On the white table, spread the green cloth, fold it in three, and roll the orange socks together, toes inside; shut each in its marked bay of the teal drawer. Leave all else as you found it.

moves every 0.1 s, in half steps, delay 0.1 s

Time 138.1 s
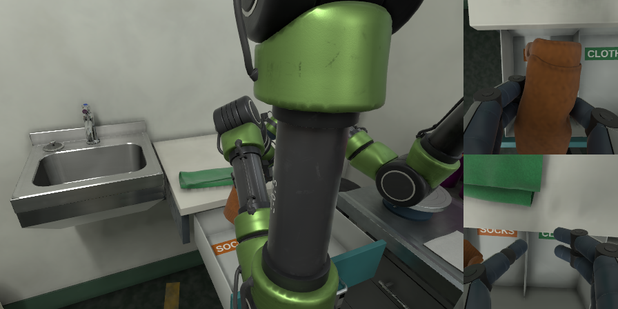C527 R535602442496599514584495554030t500476646i512523647m488523646e599578382 L514600398487595528595504530011t500519646i512491647m488490647e520583300

R437514588479538498500
R456508562486526498500
hold
R495500507
hold
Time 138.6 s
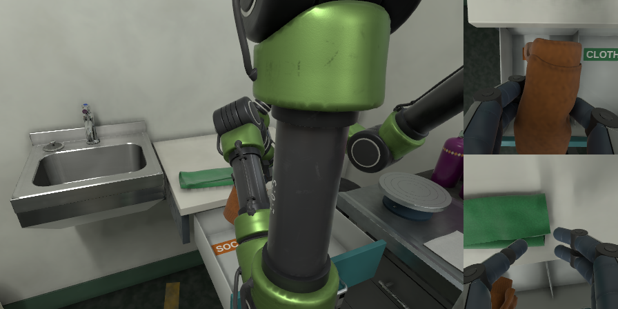C527 R522605460501600499595500531030t500476646i512523647m488523646e589568398 L514600398488595528595503532011t500519646i512491647m488490647e520583300

hold
hold
hold
hold
R502530501497500512500t500499500i500501500 L520538489486494492500
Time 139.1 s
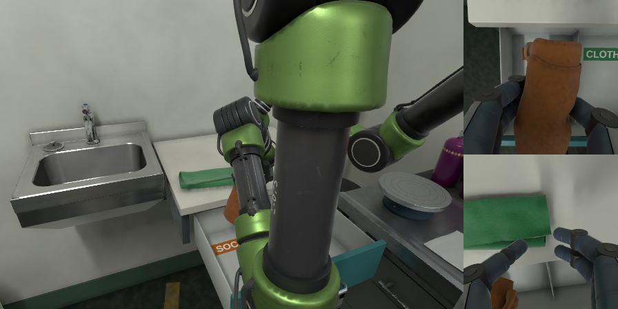C527 R522605460500600500595500531030t500476646i512523647m488523646e589568398 L515600398488595528595503532011t500519646i512491647m488490647e520583300

R502560501494502524500 L538578477473490486500
R504578502493502527500 L548608473464486483500
R502574501492502523500 L546618474464486483500
R502562501496500516500 L536624481475490487500
R501552498t500505500i500495500m500496500 L521628485
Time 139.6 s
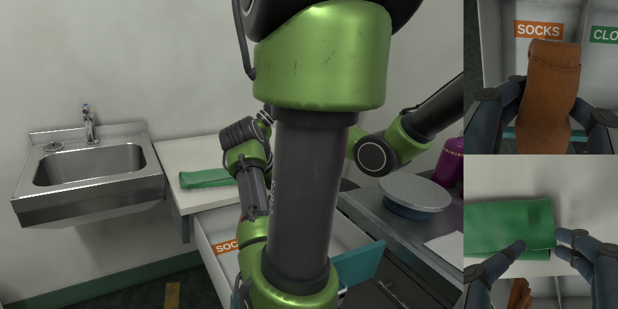C527 R522614461489599496595512530032t500475646i512524647m488523646e593571396 L520613394494599513593501537011t500519646i512491647m488490647e520583299

R501532498500500506500 L505628487497498497500
R499514497499500508500t500505500i500495500m500495500 L488622486
R499504497498500510500t500506500i500495500m500496500 L472612484
R497504497497500512500t500506500i500495500m500496500 L460602481499500502500
R497502497496500509500t500506499i500495500m500496500 L455590479495500511500
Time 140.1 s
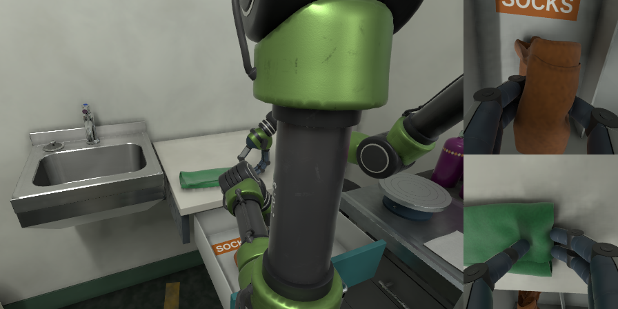C527 R521623461480598494593520530022t500479646i512519647m488519646e594571396 L522643391498600504592500540011t500519646i512491647m488490647e520582296

R497502497496500509500t500507499i500495500m500495500 L455578479491498522500
R497502497496500509500t500502499i500495500 L469556485489498532500
R499504497497500512500i500494500m500495500 L488536493485498539500
R499504497497500512500i500494500m500495500 L506516502485498541500
R497504497496500509500i500493500m500495500 L515506506483498541500t500487496i500510496m500510496
